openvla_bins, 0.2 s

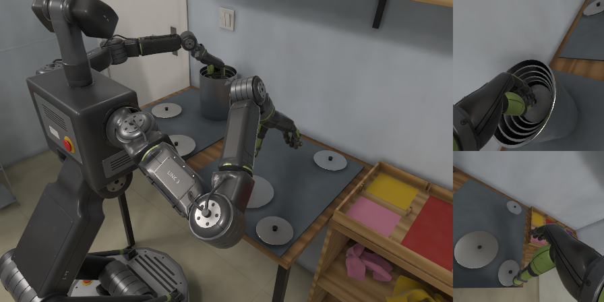R 125 -11 940, -3 81 59, 86 -28 43, 96, tips 15 -12 123, 21 106 124, 4 106 125, -13 107 122, -28 104 102. L -42 -302 1526, 4 79 61, -96 19 -19, 0, tips 17 -45 122, 24 -56 125, 6 -47 123, -10 -43 56, -22 -41 51. Base. Camera 1611, 2 -81 -59

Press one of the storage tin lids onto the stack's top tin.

128 128 128 128 128 128 255 128 128 128 128 128 128 128 128 128 128 128 128 128 128 128 128 128 128 128 128 128 0 128 133 130 128 127 129 128 125 129 128 129 129 128 128 128 128 128 128
